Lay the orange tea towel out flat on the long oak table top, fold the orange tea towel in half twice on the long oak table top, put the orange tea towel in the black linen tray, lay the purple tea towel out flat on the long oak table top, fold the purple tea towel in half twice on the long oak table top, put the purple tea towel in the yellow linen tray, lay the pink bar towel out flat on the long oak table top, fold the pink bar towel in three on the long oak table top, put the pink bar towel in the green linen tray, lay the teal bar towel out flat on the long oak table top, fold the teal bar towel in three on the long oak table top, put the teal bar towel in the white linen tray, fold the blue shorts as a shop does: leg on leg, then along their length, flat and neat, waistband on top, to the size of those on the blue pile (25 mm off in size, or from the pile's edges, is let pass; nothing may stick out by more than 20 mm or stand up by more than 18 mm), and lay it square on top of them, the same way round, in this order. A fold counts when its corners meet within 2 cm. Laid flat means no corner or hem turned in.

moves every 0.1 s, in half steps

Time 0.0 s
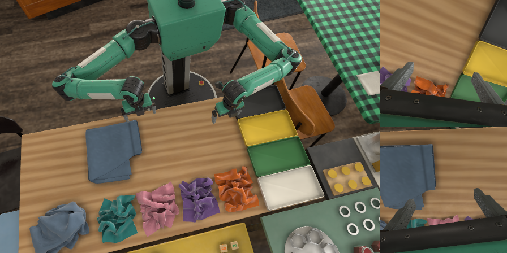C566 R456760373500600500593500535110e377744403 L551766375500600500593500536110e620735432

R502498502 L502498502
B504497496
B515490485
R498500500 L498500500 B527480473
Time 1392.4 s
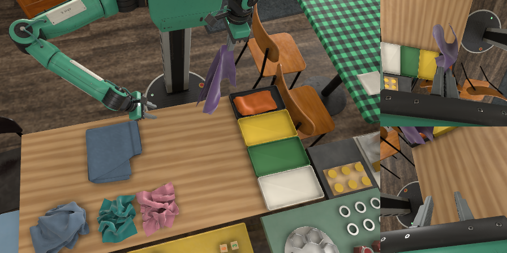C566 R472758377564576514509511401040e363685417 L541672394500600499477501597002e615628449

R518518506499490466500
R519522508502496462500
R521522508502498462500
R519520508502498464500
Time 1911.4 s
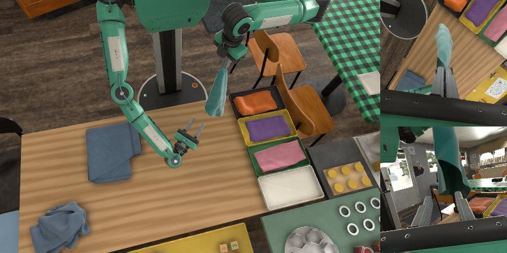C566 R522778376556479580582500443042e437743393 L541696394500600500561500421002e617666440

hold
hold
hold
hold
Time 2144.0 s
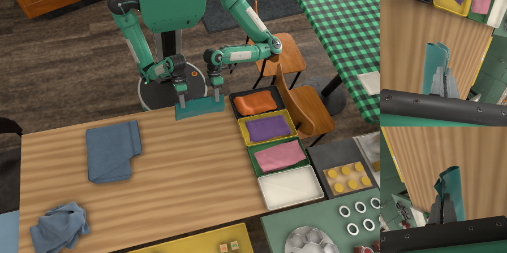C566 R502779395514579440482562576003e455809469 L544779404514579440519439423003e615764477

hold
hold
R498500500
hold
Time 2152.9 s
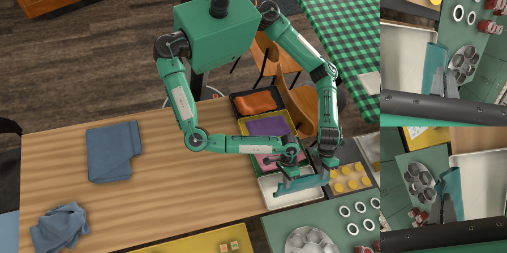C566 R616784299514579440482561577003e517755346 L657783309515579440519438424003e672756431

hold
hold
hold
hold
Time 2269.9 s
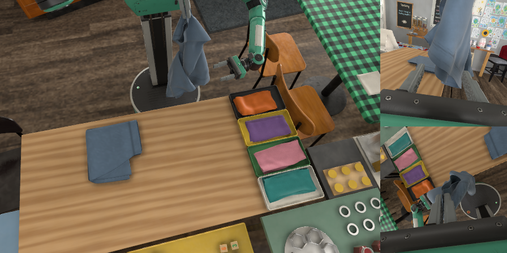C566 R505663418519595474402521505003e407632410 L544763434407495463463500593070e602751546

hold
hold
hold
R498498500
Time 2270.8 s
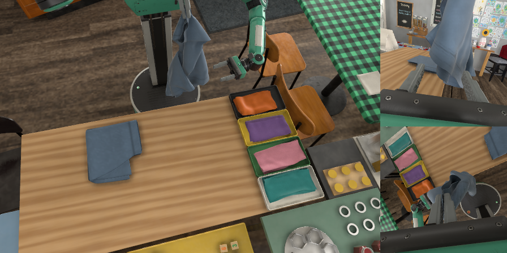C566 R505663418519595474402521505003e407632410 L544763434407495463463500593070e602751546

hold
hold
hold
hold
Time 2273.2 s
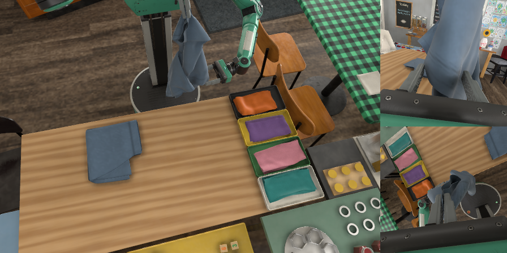C566 R505663419519595474402521505003e407632410 L526762426407495463463500593070e597758538

hold
hold
hold
hold
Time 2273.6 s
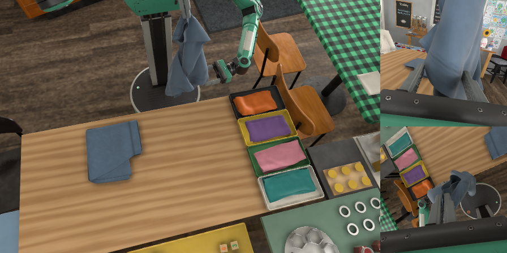C566 R505663418519595474402521505003e407632410 L526762426407495463463500593070e597758538

hold
hold
hold
hold
hold
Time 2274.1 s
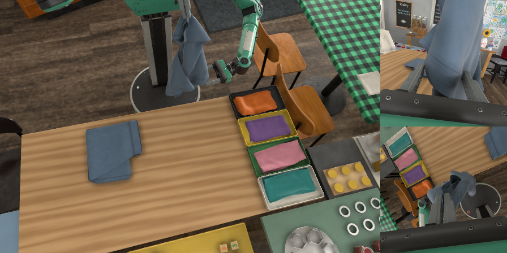C566 R505663418519595474402521505003e407632410 L526762426407495463463500593070e597758538

hold
hold
L498498502500500500497
L498498502500500500508
L496498502500500500508
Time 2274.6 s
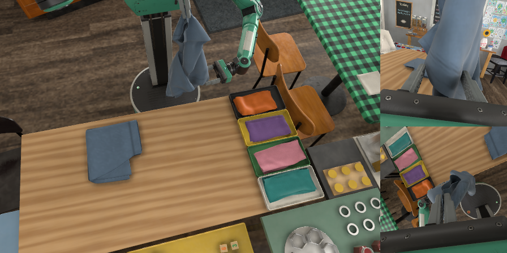C566 R505663418519595474402521505003e407632410 L526762426407495463463500593067e597758538

L496498502500500500497
hold
L498498502500500500497
hold
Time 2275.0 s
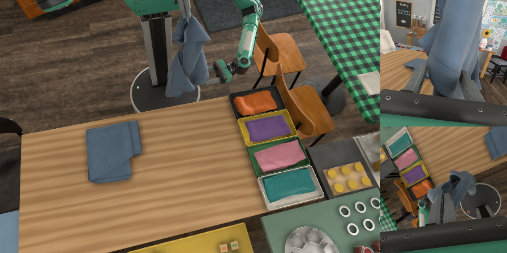C566 R505663418519595474402521505003e407632410 L525762426407495463463500593061e597758537

L498498502500500500497
hold
L498498502498500500497
hold
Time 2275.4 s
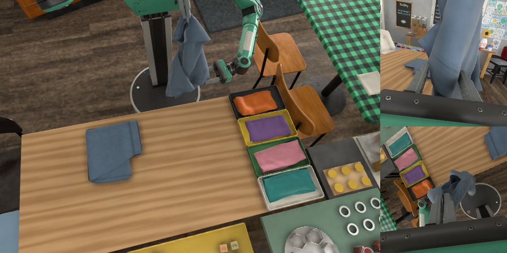C566 R505663418519595474402521505003e407632410 L525761426407495463463500593055e597758538

L498498502500500500497
hold
L498498502500500500497
hold
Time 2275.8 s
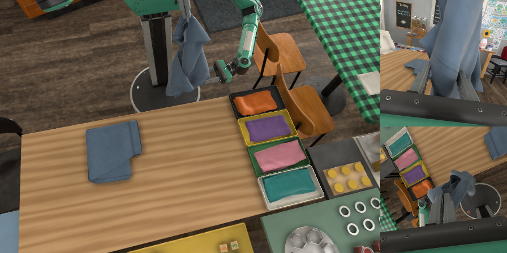C566 R505663418519595474402521505003e407632410 L526761426407495463463500593049e597758538

L496498502500500500497
hold
L498498502500500498497
hold
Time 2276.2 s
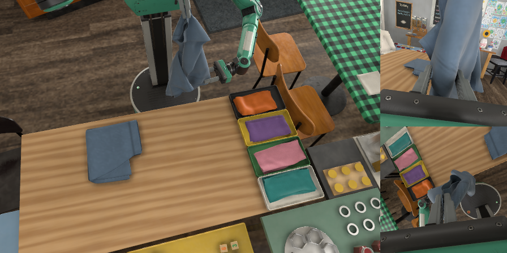C566 R505663418519595474402521505003e407632410 L525761426407495463463500593043e597758538

L498498502500500500497
hold
L498498502500500500497
hold
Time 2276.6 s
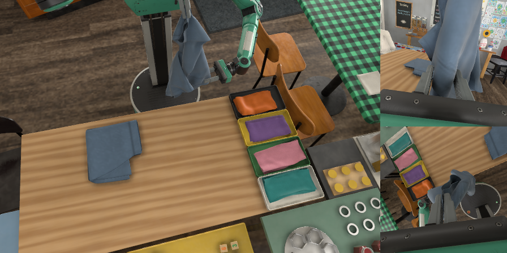C566 R505663418519595474402521505003e407632410 L526761426407495463463500593037e597758537

L498498502500500500497
hold
L496498502500500500497
hold
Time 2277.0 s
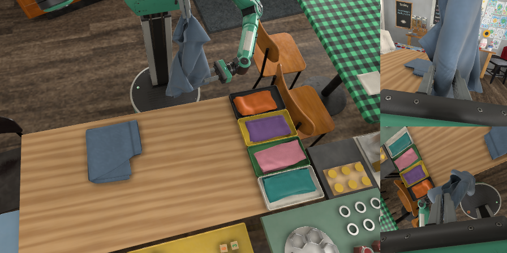C566 R505663418519595474402521505003e407632410 L526761426407495463463500593031e597758537

L498498502498500500497
hold
L498500502500500500497
hold
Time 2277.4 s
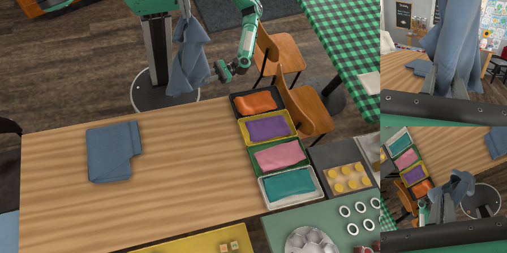C566 R505663418519595474402521505003e407632410 L526762426407495463463500593025e596759538

L496498502500500500497
hold
L498498502500500498497
hold
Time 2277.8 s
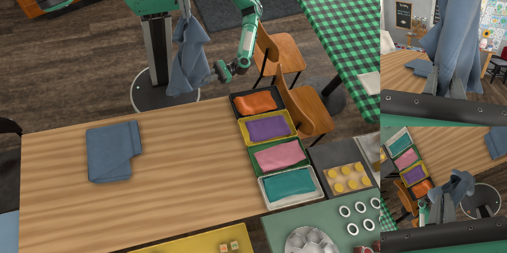C566 R505663418519595474402521505003e407632410 L525762426407495463463500593020e597758537

L498498502500500500497
hold
L498498502500500500497
hold
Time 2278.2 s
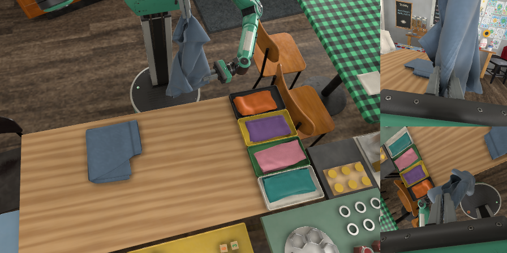C566 R505663418519595474402521505003e407632410 L526762426407495463463500593014e597758537

L498498502500500500497
hold
L496498502500500500497
hold
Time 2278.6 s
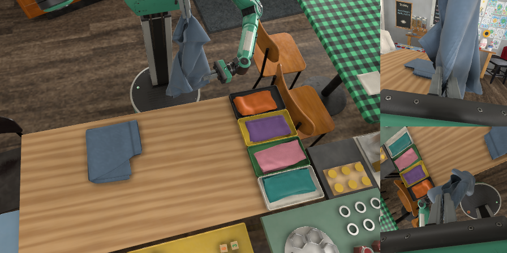C566 R505663418519595474402521505003e407632410 L525762426407495463463500593007e597758537

L498498502500500500497
hold
hold
hold
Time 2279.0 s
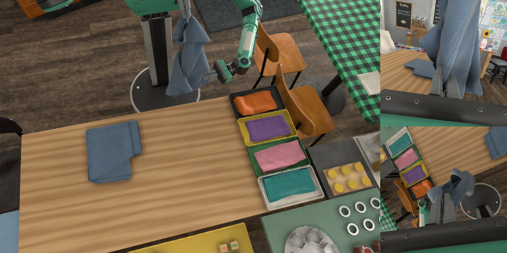C566 R505663418519595474402521505003e407632410 L526761426407495463463500593005e597758537

hold
L498498502498500500508
hold
hold
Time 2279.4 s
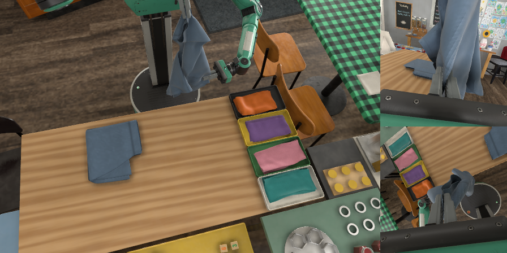C566 R505663418519595474402521505003e407632410 L526762426407494463463500593006e596759537

hold
L496498504500500498492
hold
L498498502
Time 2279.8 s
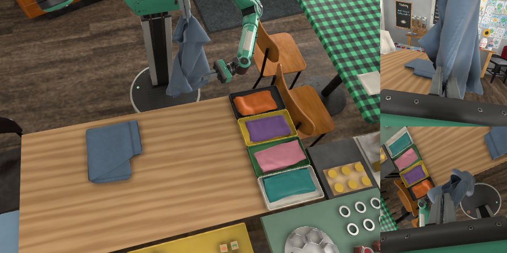C566 R505663418519595474402521505003e407632410 L525761426407495463463501593006e597758538

hold
hold
hold
hold
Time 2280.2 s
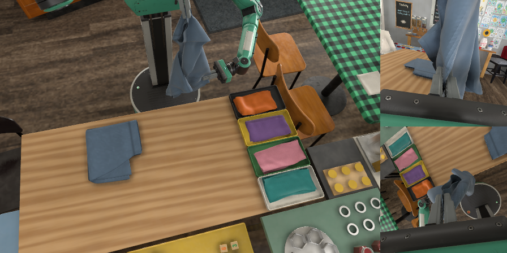C566 R505663418519595474402521505003e407632410 L526761426407495463463500593005e597758538

hold
hold
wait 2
L498498504
hold
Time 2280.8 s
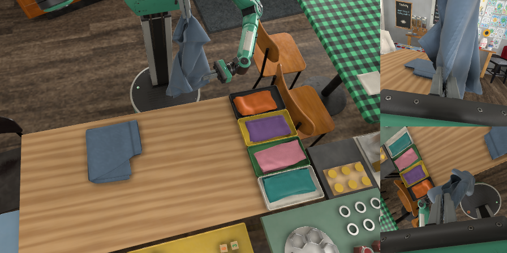C566 R505663418519595474402521505003e407632410 L526761427407495463463500593005e597758538

hold
hold
hold
hold
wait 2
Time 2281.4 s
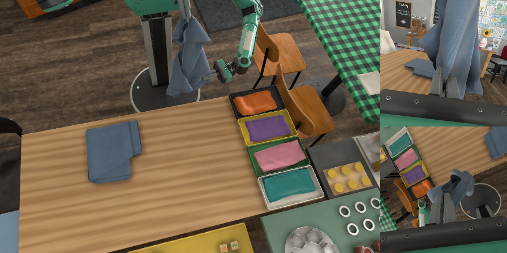C566 R505663418519595474402521505003e407632410 L526761427407495463463500593005e597758538

R478504498504508496500 L500476500489502493500
R459512490507514493500 L502452498475502486500
R449516485509518491500 L502442496470502481500e524482484
R449514485509518491500 L502442496468500481500e522482484
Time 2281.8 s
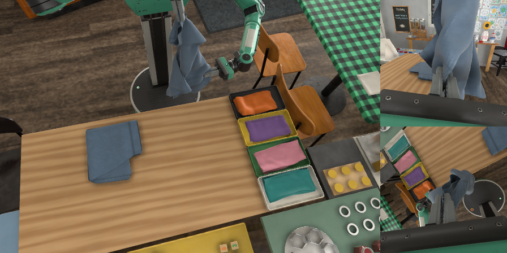C566 R498665416521595476404525514003e399635409 L526754426406498465465517592005e600756536

R453514487509518491500 L504442498468502483500
R455516490509518491500 L504442498468502483500
R455514488509518491500 L504442498468502483500
R455514486509518491500 L502442498470502483500
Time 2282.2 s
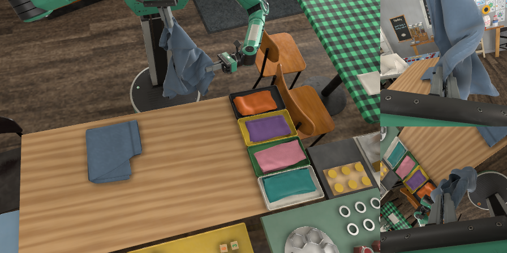C566 R489669413524595479409530529003e387641409 L528742425406503466470543585005e603753533

R455520488511518487500e439532504 L502440498470502483500
R457526488514520483500e435538506 L502440500468504481500
R459526488516520483500e435544508 L502440500468506483500
R461526486516518483500e439546510 L504440498470504483500
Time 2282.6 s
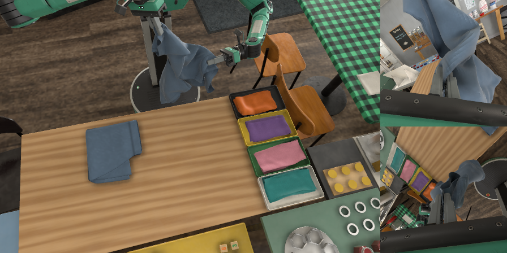C566 R480674410532593484418536544003e374648410 L528730425406507467479564574005e607749529

R461526484516520483500e437546512 L504440496470504483500
R461526488516520483500 L502442498470506483500
R461526490514520481500 L504442500468506483500
R463526490514518481500 L506442501468504483500
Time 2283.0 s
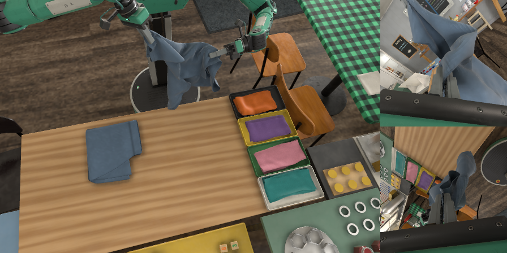C566 R472681406542590489430540560003e360658414 L530717424406512468491582557005e610745523

R469526491516516483500 L504446498470506483500
R475526493518514484500 L504452498470508483500
R478526494518512484500 L506454499469508485500
R480526494518512484500 L506454499469508485500
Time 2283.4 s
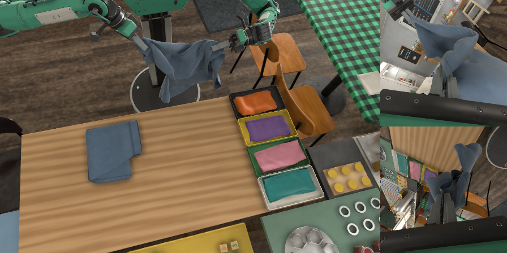C566 R467687404552585495442540571003e350667419 L531707423406517469505593537005e612742516

R480526494518512484500 L504454500468508483500
R478528496518512484500 L506452501468508483500
R478528496518512484500 L506452501470508483500
R478524496518510484500 L506454501471508485500
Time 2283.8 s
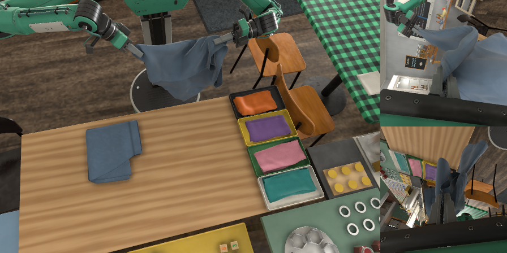C566 R463693403562579501454536581003e342675425 L532697422407522470518597514005e613739509

R486514499511506489500 L504470500481506490500
L502488502
hold
hold
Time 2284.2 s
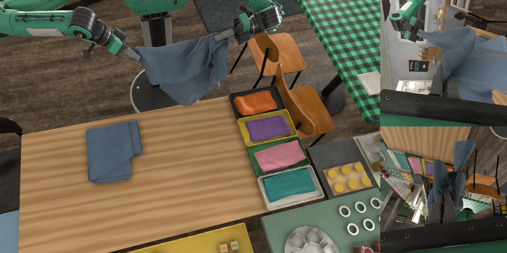C566 R461695402566576503457534584003e339677427 L533694422407524471523597506005e613737506

hold
R498498502
L500498504
L502498504
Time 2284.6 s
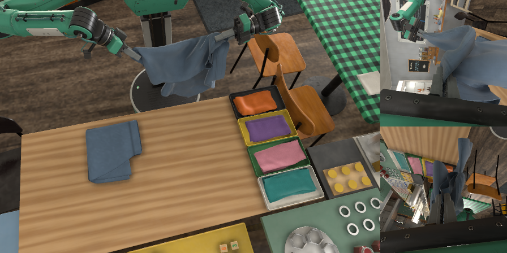C566 R461695402565576503457534584003e339677427 L533694422407524471523597506005e613737506

hold
hold
hold
hold
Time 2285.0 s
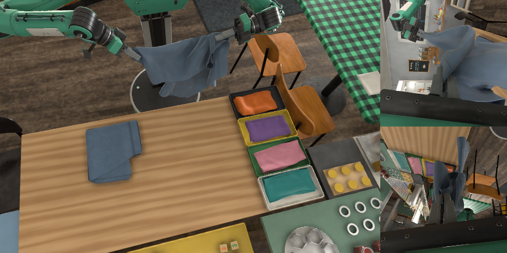C566 R461695402565576503457534584003e339677427 L533694422407524471523597506005e613737506

hold
hold
hold
hold
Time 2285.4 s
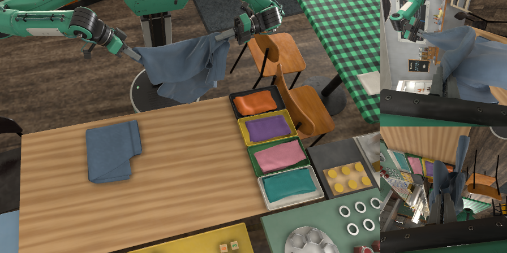C566 R461695402565576503457534584003e339677427 L533694422407524471523597506005e613737506

hold
hold
R492502497507502495540 L502490502486504495500
R485504492513506487540e482508520 L504484500475510487500
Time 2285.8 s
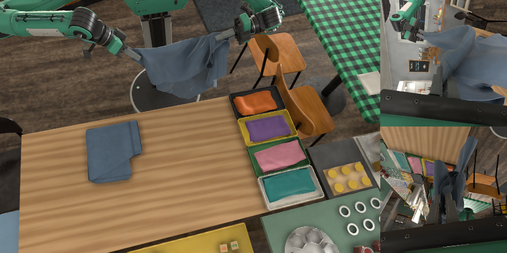C566 R461695402566575504458533585018e338678428 L534693422407524471524597502005e613737505

R481506488516506483532 L504482498470512483500
R479506488514506483500 L504482498470512483500
R481506488516506485500 L504480498469512485500
R483506490516506485500 L506482501469512485500
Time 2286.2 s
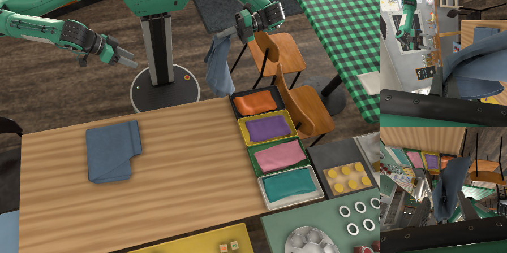C566 R456697398575566509466527590050e333681433 L534690421408529473535591478005e613736499

R485504490516506483500 L508482499469510485500
R485504490516506483500 L506482499469510485500
R485506490516504485500 L504484498469512485500
R487508489517502486500 L504486498469514485500
